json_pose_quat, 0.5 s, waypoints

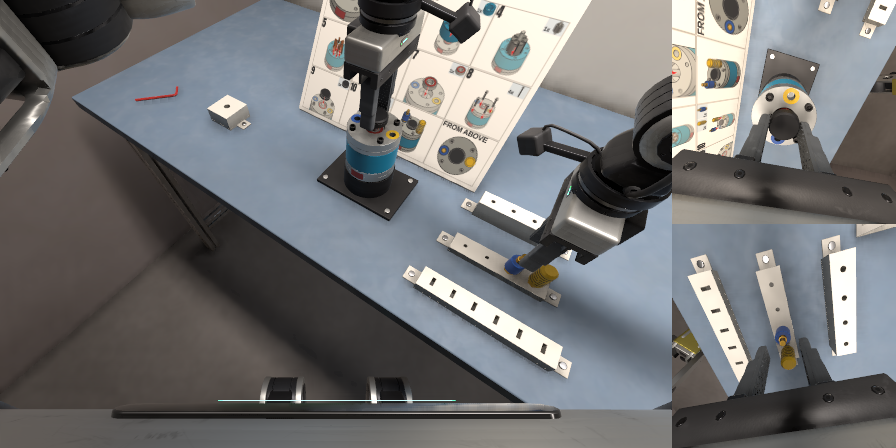R 300 -271 81, 0 0 -100, 81 -58 0, 38. L 488 -58 156, 0 0 -100, -83 55 0, 35. Base. Head 0 57. Camera 110 0 439, 54 0 -84, 0 -100 0
{"right": {"position": [0.300, -0.271, 0.081], "rotation": [0.001, -0.890, -0.456, -0.001], "gripper": 0.038}, "left": {"position": [0.488, -0.058, 0.156], "rotation": [0.001, 0.474, -0.880, -0.001], "gripper": 0.035}, "base": [0.000, 0.000, 0.000], "head": [0.000, 1.000]}

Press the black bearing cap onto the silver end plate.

{"right": {"rotation": [0.001, -0.890, -0.455, -0.001]}, "left": {"position": [0.489, -0.057, 0.153], "rotation": [0.000, 0.474, -0.881, 0.000], "gripper": 0.000}, "head": [0.000, 0.998]}
